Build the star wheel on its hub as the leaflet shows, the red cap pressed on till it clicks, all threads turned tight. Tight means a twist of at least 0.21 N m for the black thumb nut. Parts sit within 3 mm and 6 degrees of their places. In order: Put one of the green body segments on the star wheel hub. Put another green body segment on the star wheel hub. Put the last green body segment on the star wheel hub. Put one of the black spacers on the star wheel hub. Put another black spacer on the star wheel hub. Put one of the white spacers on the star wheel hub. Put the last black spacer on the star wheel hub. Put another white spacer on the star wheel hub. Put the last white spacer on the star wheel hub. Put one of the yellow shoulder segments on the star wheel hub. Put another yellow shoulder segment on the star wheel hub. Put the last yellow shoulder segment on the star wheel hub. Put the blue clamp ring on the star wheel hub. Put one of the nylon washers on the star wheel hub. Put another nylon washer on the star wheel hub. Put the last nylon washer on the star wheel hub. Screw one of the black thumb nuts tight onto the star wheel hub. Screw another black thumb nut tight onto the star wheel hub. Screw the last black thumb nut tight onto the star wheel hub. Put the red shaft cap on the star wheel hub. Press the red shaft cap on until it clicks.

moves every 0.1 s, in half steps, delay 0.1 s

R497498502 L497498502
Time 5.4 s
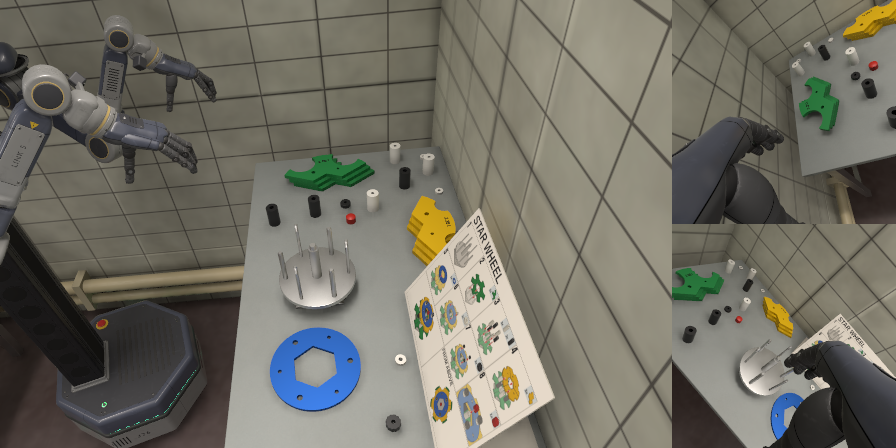C544 R401640436500600500594500535096t515488623i521606624m504606625r487607622l472604602e334639386 L386664542500600500406500465096t515512623i521394624m504394625r488393622l472396602e328680525

hold
L501496504501502497500
L504490509499504496500
L505484516501506494500e510498522
L509480521503506491500e513498534
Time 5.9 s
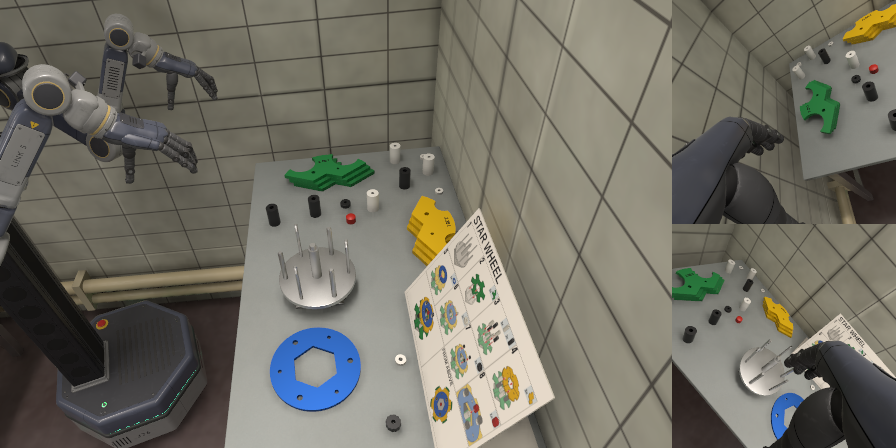C544 R401640436500600500594500535096t515488623i521606624m504606625r487607622l472604602e334638386 L387662543502600500406502467096t515512623i521394624m504394625r488393622l472396602e329679526

L512476526502508489500e514500539
L514470532503512486500e515498545
L514464536506514484500e517494551
L514460539508516483500e516492561
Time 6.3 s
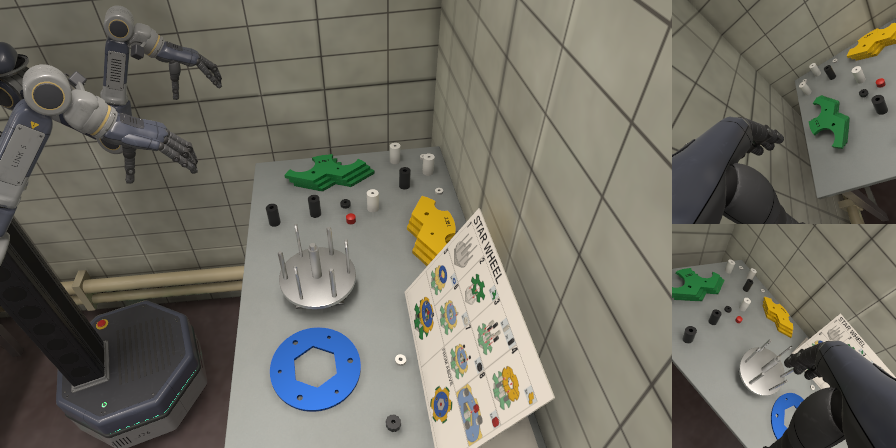C544 R401640436500600500594500535096t515488623i521606624m504606625r487607622l472604602e334639386 L391656549511599503404511474096t515512623i521394624m504394625r488393622l472396602e332679534

L513460542511518483500e515492569
L511458546512520482500e511492574
L506458549512522482500e506492582
L501458549515522483500e500490591
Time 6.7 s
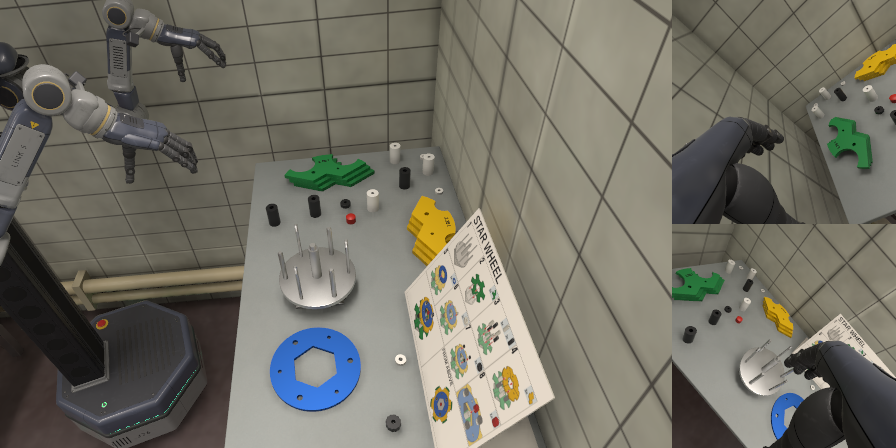C544 R401640436500600500594500535096t515488623i521606624m504606625r487607622l472604602e334639386 L395647558524597509404525490096t515512623i521394624m504394625r488393622l472396602e335677549

L496462548519524485500e493490595
L492468546520524487500e486490598
L486476545519526490500e476490602
L481482544520526494500e467488603
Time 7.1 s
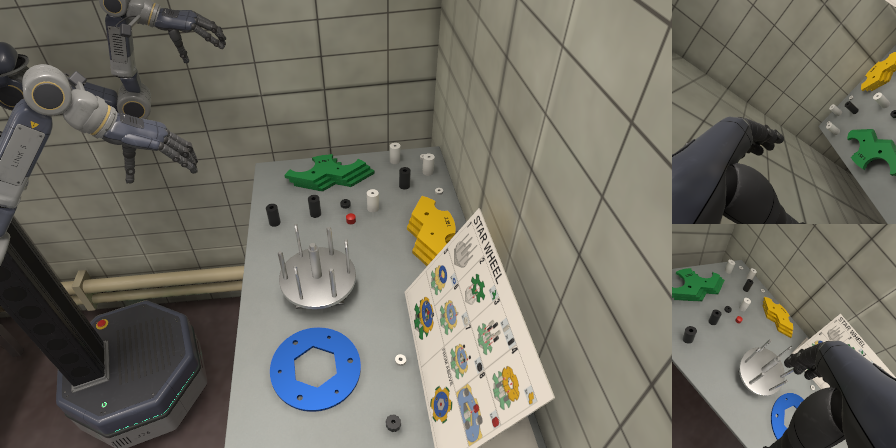C544 R401640436500600500594500535096t515488623i521606624m504606625r487607622l472604602e334639386 L395640569536592518407535511096t515512623i521394624m504394625r488393622l472396602e334675570

L474492544519526497500e457486602
L470502541520528501500e447486602
L463510539518528505500e438486598
L458520537514526507500e431486588
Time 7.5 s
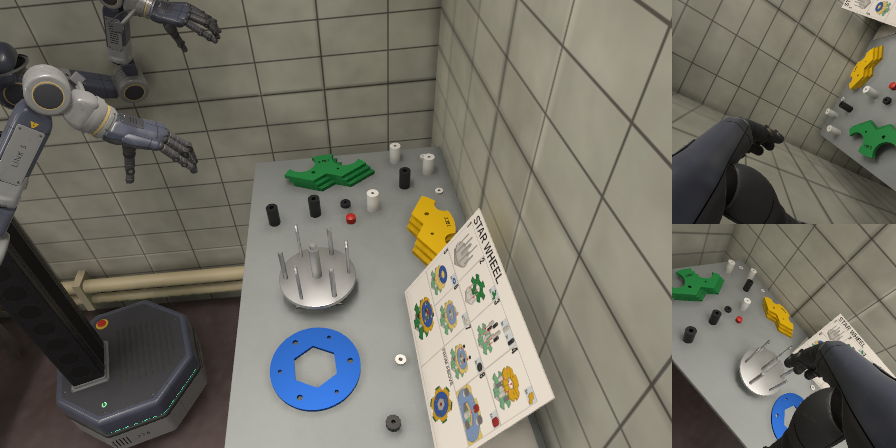C544 R401640436500600500594500535096t515488623i521606624m504606625r487607622l472604602e334639386 L391639576541588524412532534096t515512623i521394624m504394625r487393622l472396602e324672592

L497502507498502501500
hold
L498500501500500500500
hold
hold
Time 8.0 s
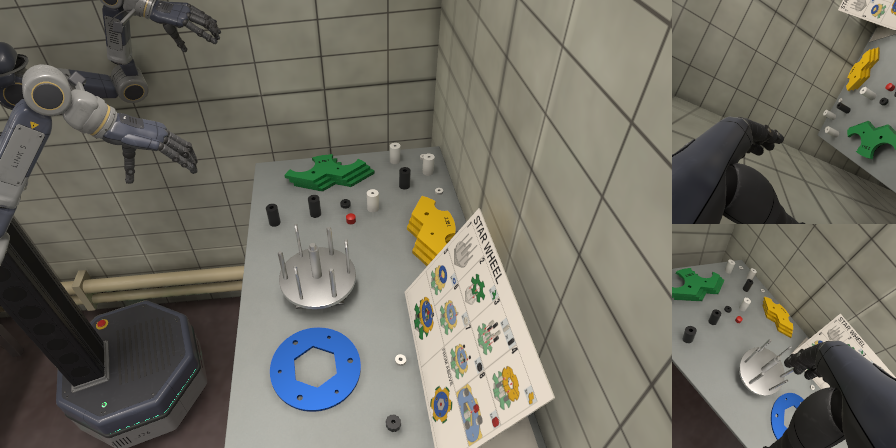C544 R401640436500600500594500535096t515488623i521606624m504606625r487607622l472604602e334638386 L391639577541588523412532534096t515512623i521394624m504394625r487393622l472396602e324672593

B501499500
B505495502
B512488504
B519481507
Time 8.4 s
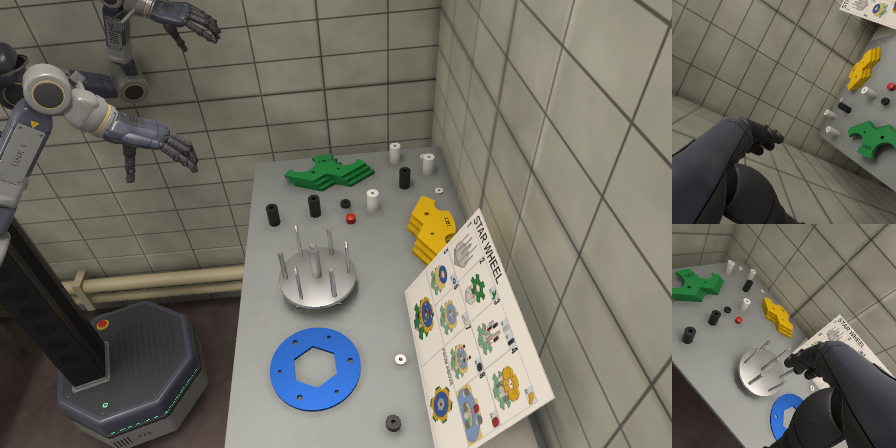C544 R402639436500600500593500536096t515488623i521606624m504606625r487607622l472604602e335639386 L391638577541588523411532533096t515512623i521394624m504394625r487393622l472396602e325672592

B526475509
B532470512
B536465513
B540461515
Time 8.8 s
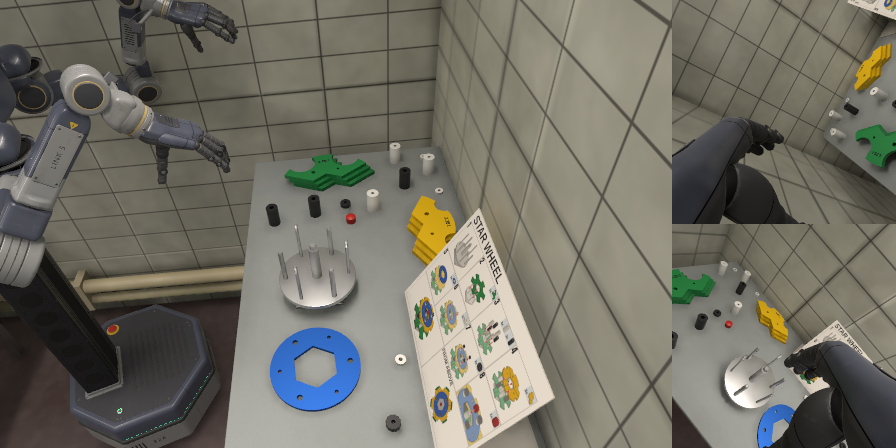C544 R420640434500600500592500539096t515488623i521606624m504606625r487607622l472604602e352639382 L405639574540588525410532531096t515512623i521394624m504394625r487393622l472396602e336672588

R496498501 L494498499 B544458517
B547456518
B549454518
B550453518
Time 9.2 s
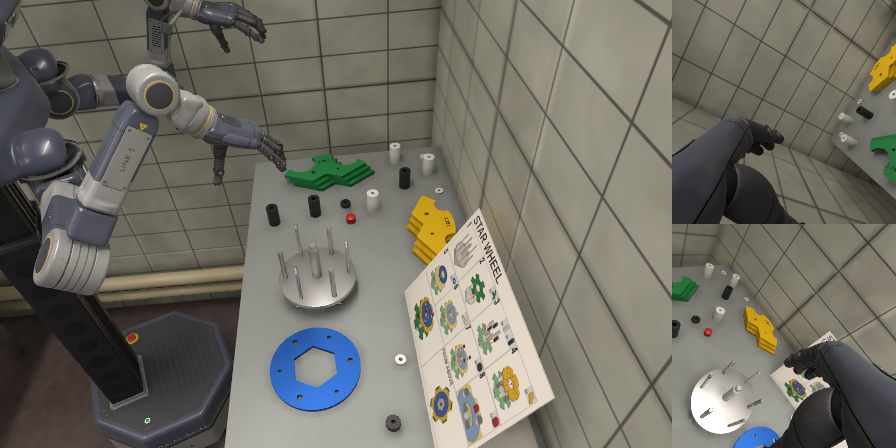C544 R448640432500600500590500543096t515488623i521606624m504606625r487607622l472604602e382639376 L426638571539588527409532526096t515512623i521394624m504394625r487393622l472396602e356672581

B550453519
B548454518
B546456517
B544459516
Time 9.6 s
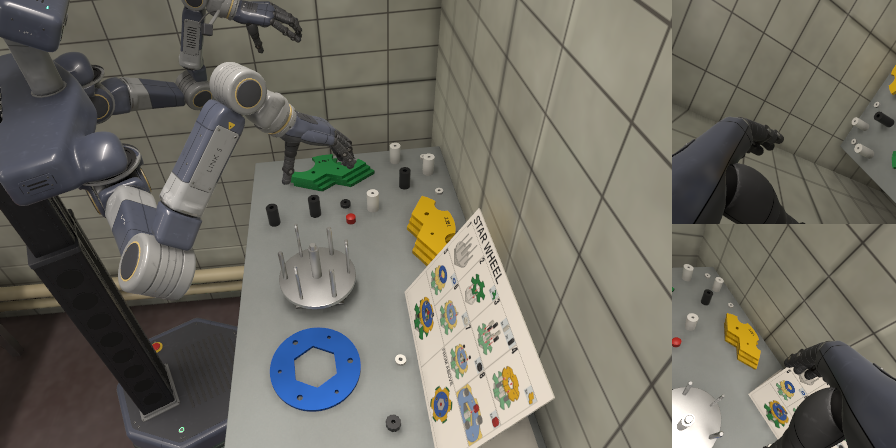C544 R480640431500600500588500548096t515488623i521606624m504606625r487607622l472604602e416639372 L450639568537588529408532521096t515512623i521394624m504394625r487393622l472396602e379672575

B540462516
B535466514
B530471511
B524477509
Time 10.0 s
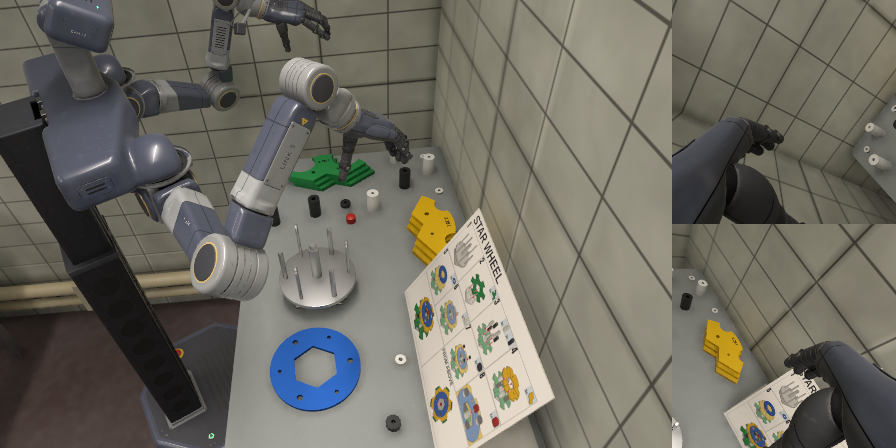C544 R504640432500600500585500552096t515488623i521606624m504606625r487607622l472604602e444639370 L468639568536588531407532517096t515512623i521394624m504394625r487393622l472396602e397672571

B518483507
B512489504
hold
hold
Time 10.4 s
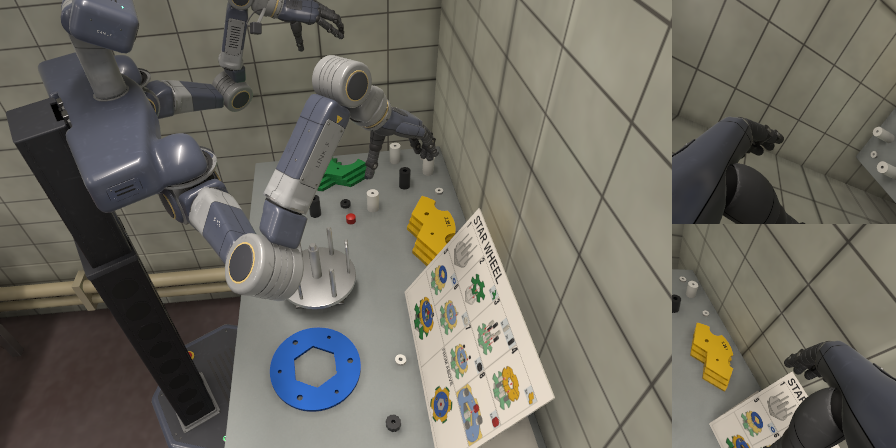C544 R514640432500600500584500554096t515488623i521606624m504606625r487607622l472604602e458638369 L476639568535588531406532515096t515512623i521394624m504394625r487393622l472396602e407672570

hold
hold
hold
hold
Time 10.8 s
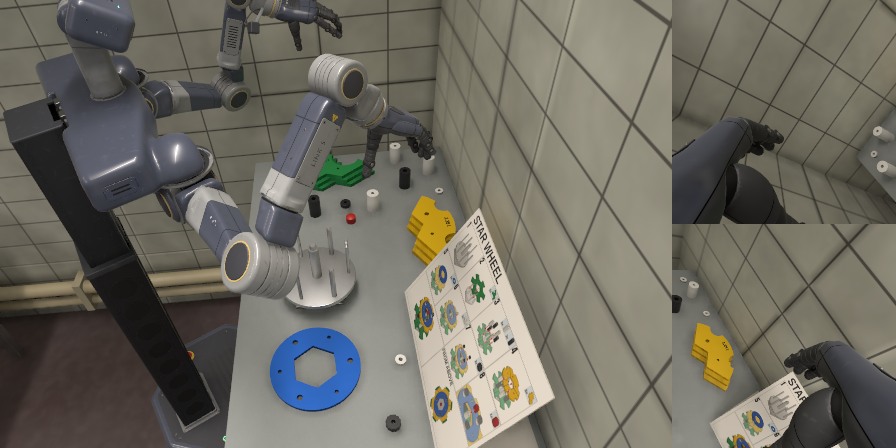C544 R513640432500600500584500554096t515488623i521606624m504606625r487607622l472604602e458639369 L474638568535588531407532515096t515512623i521394624m504394625r487393622l472396602e407672570

hold
hold
hold
hold
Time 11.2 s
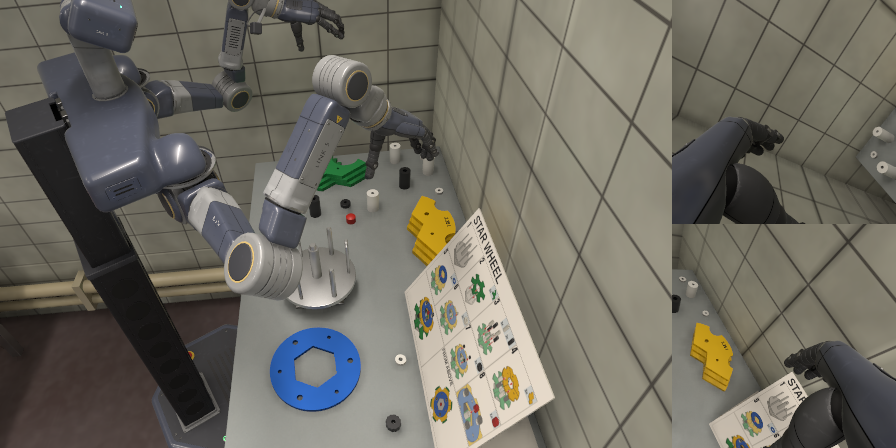C544 R514640432500600500584500554096t515488623i521606624m504606625r487607622l472604602e458639369 L475639568535588531406532515096t515512623i521394624m504394625r487393622l472396602e407672569

hold
R498490501e504492502 L498492501e500492500
R498476501e504476502 L498476501e500476500
R496460501e501460502 L497460499e502460499
